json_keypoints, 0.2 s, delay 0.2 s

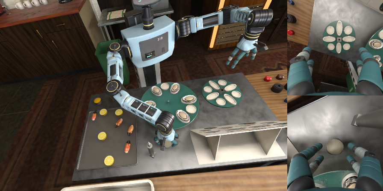R 596 -185 61, 0 0 -100, -62 -79 0, 60, tips 18 -38 130, 19 39 131, -19 39 131, -19 -39 131. L 451 355 272, 0 0 -100, 0 -100 0, 112, tips 19 66 131, 19 -66 131, -19 -66 131, -19 66 131. Base. Camera 864 -310 824, -63 14 -77, 39 91 -15
{"right": {"points": [595.9, -185.2, 181.5, 620.4, -153.7, 61.4, 570.8, -217.1, 61.5], "thumb": [18.2, -38.2, 130.5], "index": [18.6, 38.5, 130.9], "middle": [-18.6, 38.6, 130.6], "ring": [-18.6, -38.6, 130.7]}, "left": {"points": [451.3, 355.4, 392.1, 451.1, 289.5, 272.1, 451.1, 421.2, 272.1], "thumb": [18.6, 66.1, 131.0], "index": [18.6, -66.1, 131.0], "middle": [-18.6, -66.1, 131.0], "ring": [-18.6, 66.1, 131.0]}, "base": [0.0, 0.0, 0.000]}

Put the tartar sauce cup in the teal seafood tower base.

{"right": {"points": [596.1, -184.2, 150.4, 621.0, -152.3, 30.4, 571.1, -216.2, 30.4], "thumb": [18.1, -37.7, 130.5], "index": [18.6, 38.3, 130.9], "middle": [-18.6, 38.9, 130.6], "ring": [-18.6, -38.5, 130.8]}, "left": {"points": [451.2, 355.4, 392.1, 451.0, 289.6, 272.1, 451.0, 421.3, 272.1]}}
